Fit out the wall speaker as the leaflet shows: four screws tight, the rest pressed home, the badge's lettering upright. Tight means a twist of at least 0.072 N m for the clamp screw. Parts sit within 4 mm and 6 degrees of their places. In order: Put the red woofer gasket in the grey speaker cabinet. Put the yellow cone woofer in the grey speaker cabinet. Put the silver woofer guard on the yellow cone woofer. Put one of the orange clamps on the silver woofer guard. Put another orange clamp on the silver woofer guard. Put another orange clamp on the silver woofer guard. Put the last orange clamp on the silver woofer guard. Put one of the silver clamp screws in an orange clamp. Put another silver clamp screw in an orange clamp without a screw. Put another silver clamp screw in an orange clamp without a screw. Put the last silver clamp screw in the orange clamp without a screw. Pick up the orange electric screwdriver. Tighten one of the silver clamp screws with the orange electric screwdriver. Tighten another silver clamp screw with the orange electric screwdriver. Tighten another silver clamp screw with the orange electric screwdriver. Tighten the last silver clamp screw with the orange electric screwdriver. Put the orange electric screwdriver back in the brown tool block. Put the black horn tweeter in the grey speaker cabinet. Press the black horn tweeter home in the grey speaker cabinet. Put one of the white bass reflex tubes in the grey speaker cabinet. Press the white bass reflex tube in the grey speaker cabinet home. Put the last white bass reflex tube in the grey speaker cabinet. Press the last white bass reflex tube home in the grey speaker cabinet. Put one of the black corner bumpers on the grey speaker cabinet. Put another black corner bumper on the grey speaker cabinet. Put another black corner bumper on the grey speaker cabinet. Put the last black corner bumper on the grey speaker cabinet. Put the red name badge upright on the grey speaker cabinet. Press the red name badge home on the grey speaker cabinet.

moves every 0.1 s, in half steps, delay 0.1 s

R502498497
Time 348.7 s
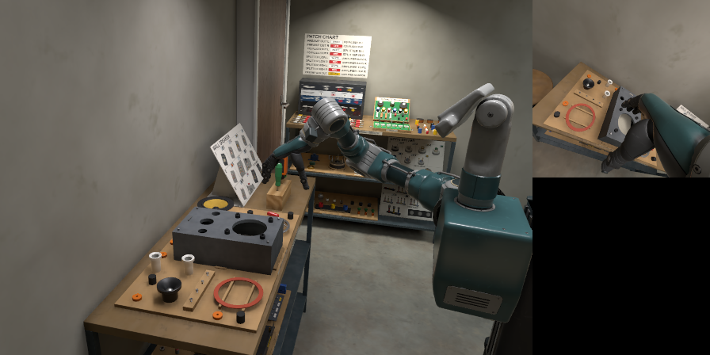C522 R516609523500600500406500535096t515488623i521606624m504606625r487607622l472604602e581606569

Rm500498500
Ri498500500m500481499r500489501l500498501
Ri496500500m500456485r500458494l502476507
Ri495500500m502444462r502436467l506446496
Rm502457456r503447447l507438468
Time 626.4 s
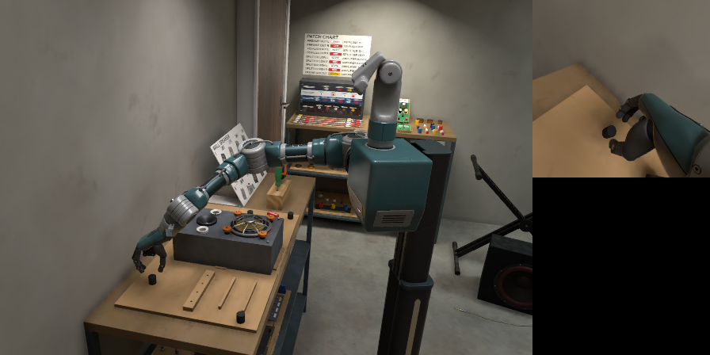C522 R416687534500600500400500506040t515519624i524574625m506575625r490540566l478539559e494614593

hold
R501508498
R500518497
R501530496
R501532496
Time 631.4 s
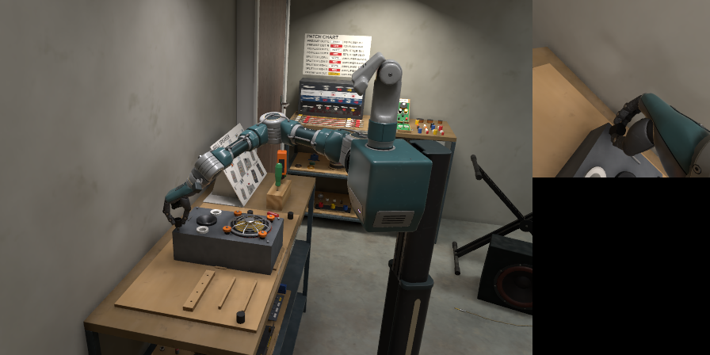C522 R431664569498600505400497506016t516529624i524559625m507561626r490543556l478542551e510599627

R501512498
R501516498
R501512498
hold
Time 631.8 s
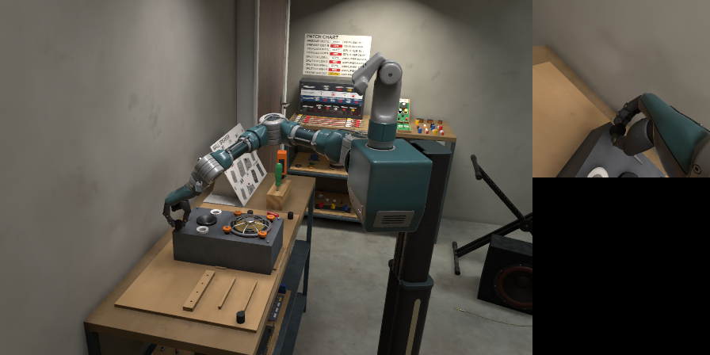C522 R431666569498600506400497506016t516529624i524559625m507561626r490543556l478542551e510600627

R502502497
hold
hold
hold
R502504497
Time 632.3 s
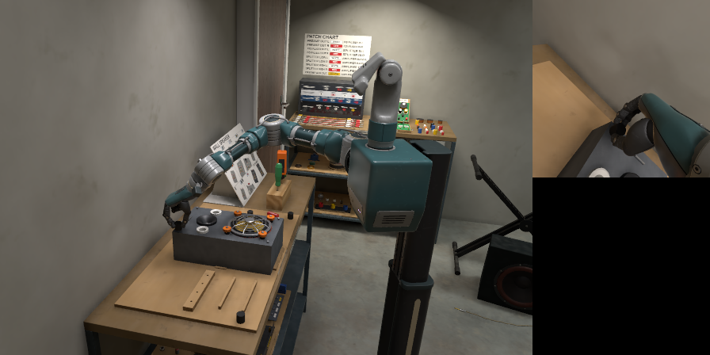C522 R431667569498600506400497506016t516529624i524559625m507561626r490543556l478542551e510601627

R502510497
R501512498
R503512500
hold
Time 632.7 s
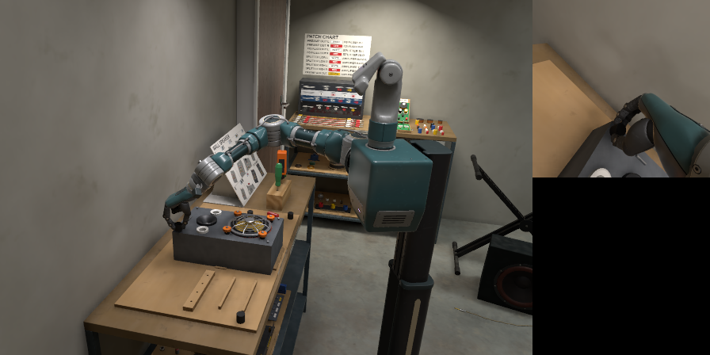C522 R431668569497600505400497506016t516529624i524559625m507561625r490543556l478542551e510601627

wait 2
R503504500
R503500500t500513496i499496498m499493497
Rt500504499i500499499m500497499
R504500498t500499500i500501500m500501500
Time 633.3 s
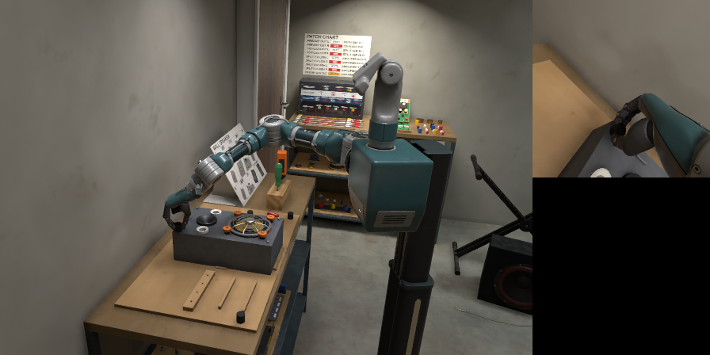C522 R431668569498600505400497506016t516529624i524559625m506561625r490543556l478542551e510601627

Rt500499500i500501500
Rt500498500i500502500m500502500
Rt500498500i500502500m500502500
Rt500496500i500507500m500506500r500499501l500499501
R501498498t500498500r500499502l501497503
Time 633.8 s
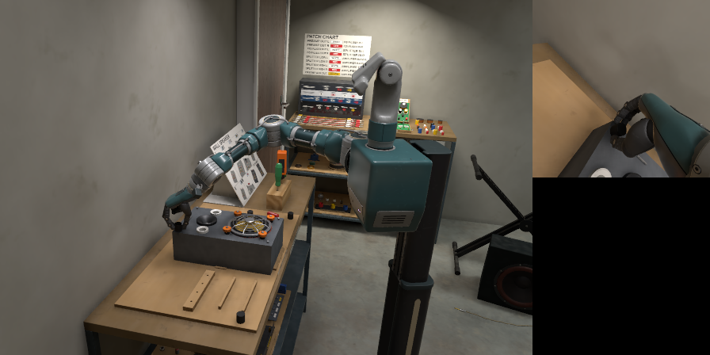C522 R431668569498600506400497506022t515526624i524562625m506564626r490543556l478542551e510602627

Rt499500500m500503500r500498506l500499504
Rt500501500r500499504l500499503
R502496497r500499507l500500506
R502484497500498500500t500501500r500499505
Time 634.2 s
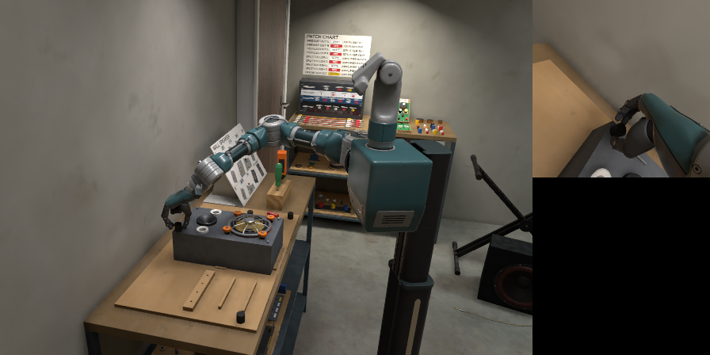C522 R431668569498600506400497506027t515525624i524567625m507568626r490541561l478540554e510602627

R504470495499496502500t500498500i500503501m500503500
R511450489497490500500t500494500i500507501m500507500
R521442476494486501500r500500501
R536456454493484499500i500504500e505480504
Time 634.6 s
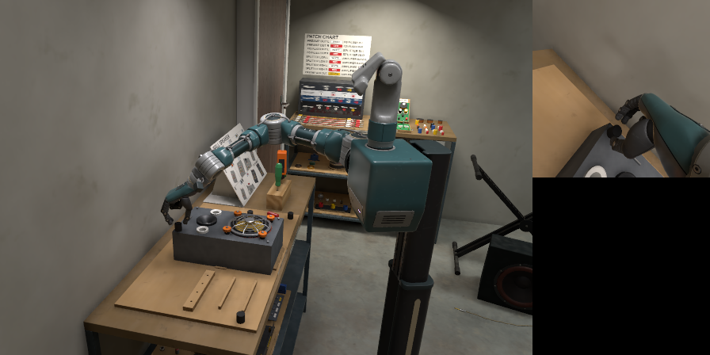C522 R432662568497600504400497501035t515522624i524572626m507572626r490540565l478540559e511600628

R550488433492484497500
R560514417492484497500
R564528413494484498500
R567536412494484498500
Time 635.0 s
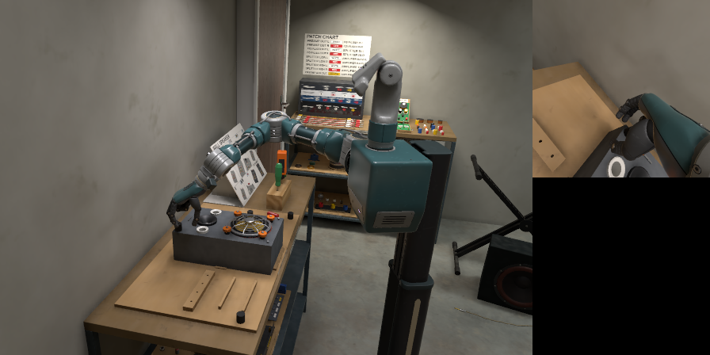C522 R441660554498600499400498491040t515520624i524574626m507575626r490540566l478540559e511598628

R568538414493486499500e479520475
R567538415493486499500e480518471
R565538414494486498500
R564538416494486498500
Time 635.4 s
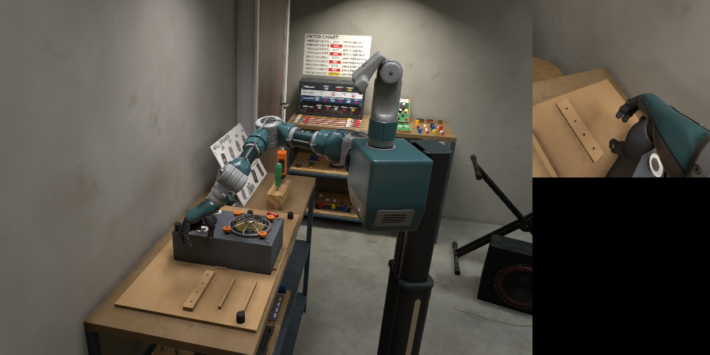C522 R454667537499600494402498481040t515519624i524574626m507575626r490540566l478540559e507602623

R564538416494486498500
R564538416494484498500e476532456
R564538416494484498500e476530450
R564538416494486498500e477532446
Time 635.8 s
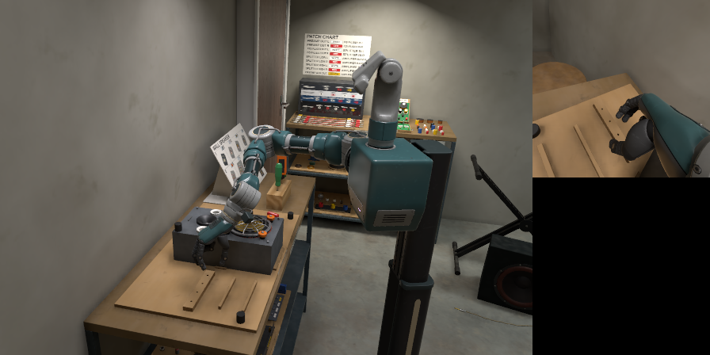C522 R466675520502600490404499470040t515519624i524574626m507575626r490540566l478540559e501608614

R564538416495486496500
R564536416494486495500
R563536420492486497500
R556530432494488498500e491534447
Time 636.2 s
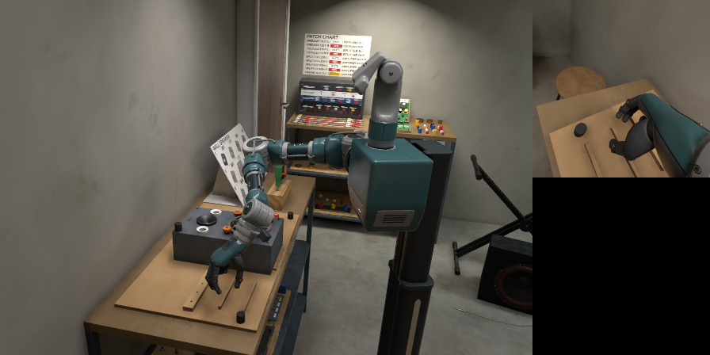C522 R479683503506599487408500461040t515519624i524574626m507575626r490540566l478540559e497615602

R545524443497490498500e492522453
R529516460498492499500
R521512473
R510504487
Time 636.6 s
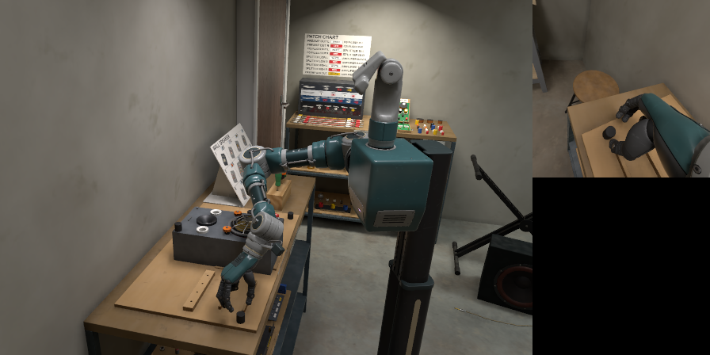C522 R487688493508599485410500455040t515519624i524574626m507575626r490540566l478540559e495621593

hold
hold
hold
R501508498
R500518500
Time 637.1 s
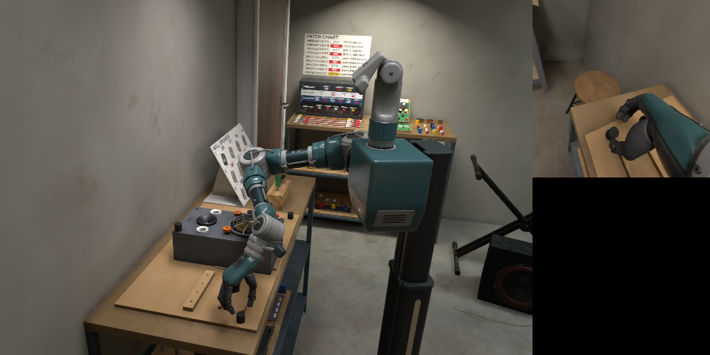C522 R487688492508599485411500455040t515519624i524574626m507575626r490540566l478540559e495622591

R500530500
R500534500
R503530500
R504522498
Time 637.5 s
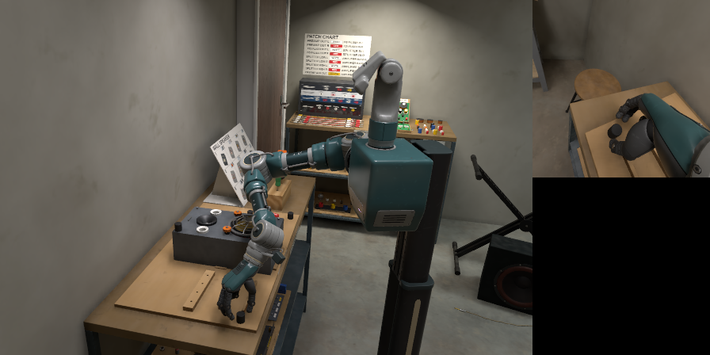C522 R487694492508599485411500455040t515519624i524574626m507575626r490540566l478540559e496625591

R502510497
hold
hold
Rt500506500i500494500m500494500
hold
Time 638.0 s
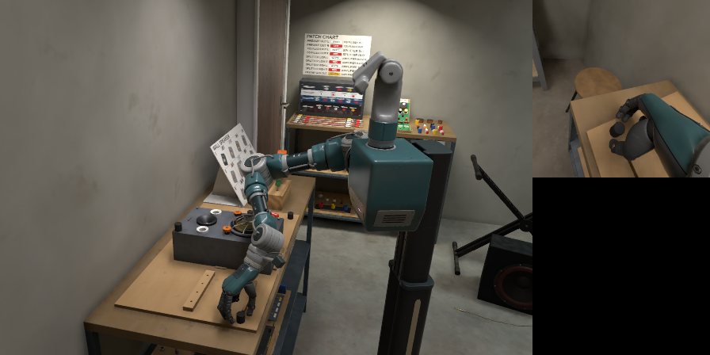C522 R487696492508599485411500455040t515520624i524574626m507575626r490540566l478540559e497627591

Rt500506500i500493500
Rt500505500i500493500m500494500
Rt500504500i500493500m500494500
Rt500504500i500493500m500494500
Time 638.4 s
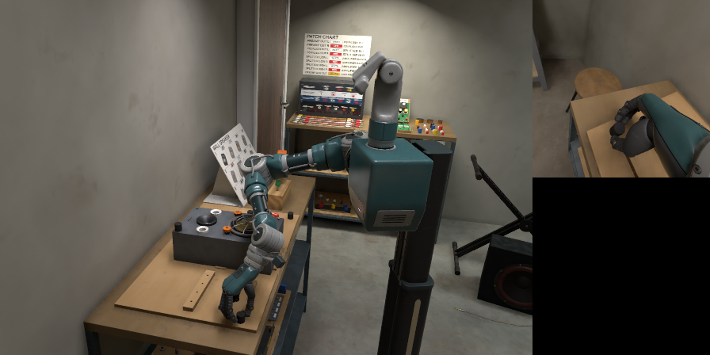C522 R487696492508599485411500455024t515527624i524565626m507567626r490540566l478540559e497627591

Rt500504500i500493500m500494500
Rt500499500i500498499m500494500
R501492498t500501500i499497499m500499500
R503480500t501509498i499494498m500497498r500500499e495482503
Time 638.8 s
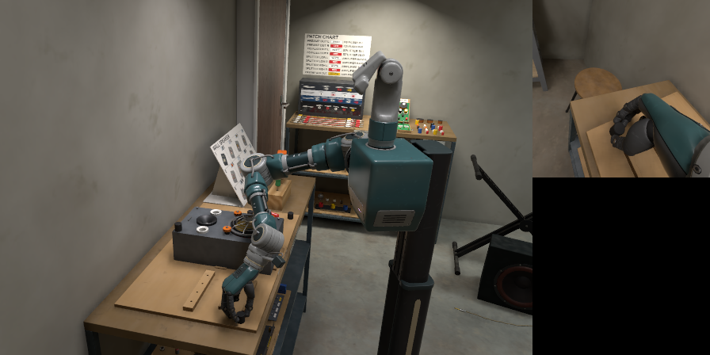C522 R487696492508599485411500455019t515527625i524561626m507561626r490540566l478540559e497627591

R501468498t501517496i499492498m499496497r500500497l501500498e493476502
R501468498500500500500t501516496e495480503
R504476498i498492498m500495498r500500497l501501497e496486505
Rm500494498r500500497
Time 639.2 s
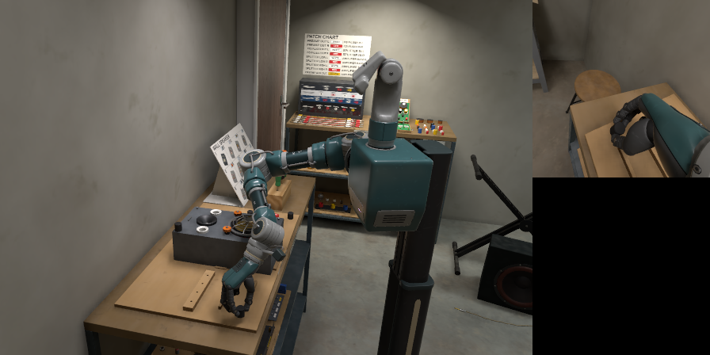C522 R487690492508598485411500455016t515529625i525560626m506561625r490540563l479540557e496624591

R501496498i498491497l500500498
Rr500500497l500500498
hold
Rr500501497l500501498
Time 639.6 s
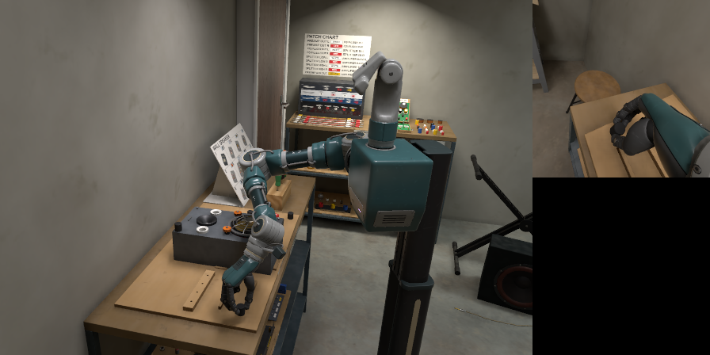C522 R487689492508598485411500455016t515529625i525560626m506561625r490540560l479540555e495623591

hold
hold
R502502497t502514496r500501498l500501498
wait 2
Rr499501499l500500499
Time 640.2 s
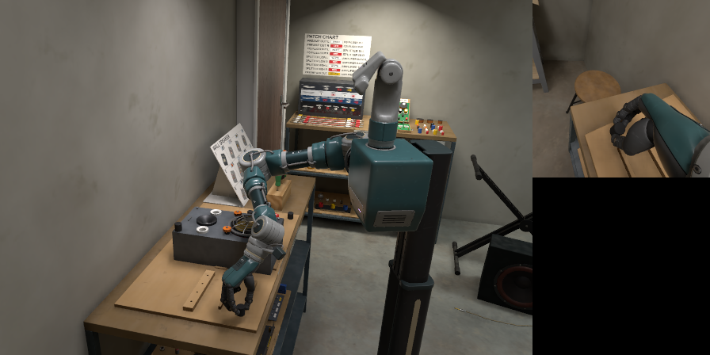C522 R487690492508598485411500455016t515529625i525560626m506561625r490542557l478542552e495623591

hold
R502498501
R506494512500496500500
R511486529500490500500
R519472556500482500500
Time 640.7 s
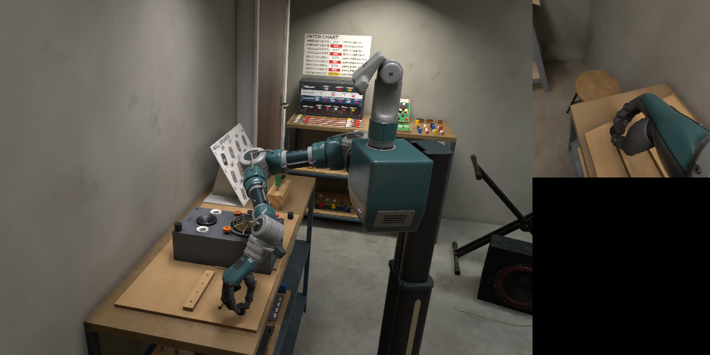C522 R488689493508598485411500454016t515529625i525560626m506561625r490542556l478542551e495623592

R528458578500474500500e521448593
R531450593500470500500e533436610
R533448600500466500500t502515495i498491497r500501500e546426616
R532450604501466498500t502517495i498490497m500493497
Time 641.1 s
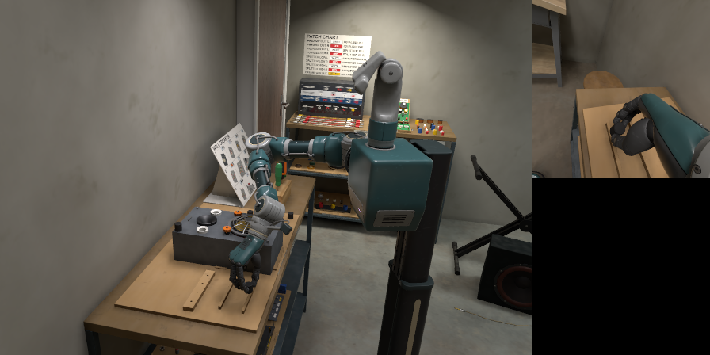C522 R493681510510598486421500439016t515529625i525560626m506561625r490542556l478542551e500614609

R534450606501466498500t502519494i497489496m500492497
R534448606501466498500
R532446604500466500500
R528446601500468500500
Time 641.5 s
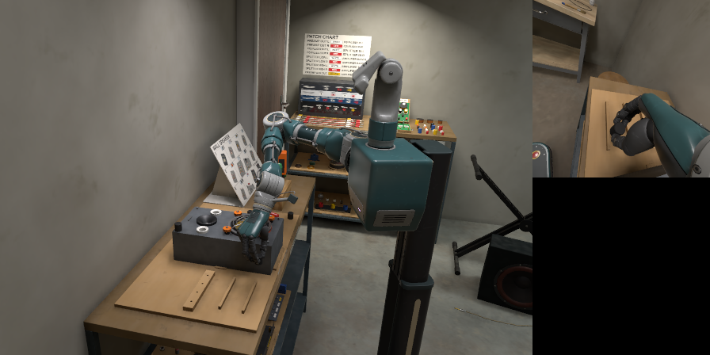C522 R499671531513599489437500422016t515529624i524560626m506561625r490543556l478542551e514600632

R524452593501470498500
R520462575501472498500e589484555
R518478555501476498500e567498538
R511498531501482498500
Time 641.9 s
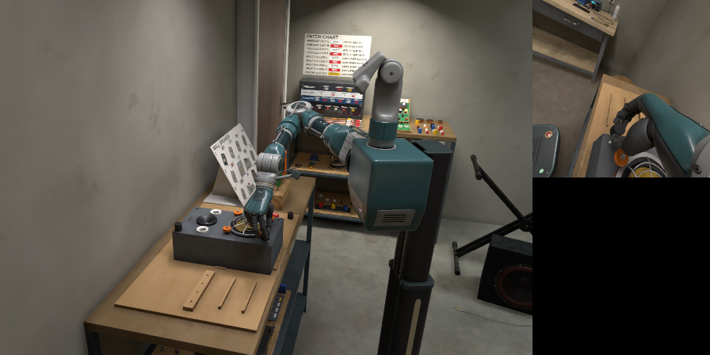C522 R504662549515599492454500411016t515529624i524560626m506561625r490543556l478542551e535593647

R506514512501488498500
hold
R502506497
R504500498500500500500
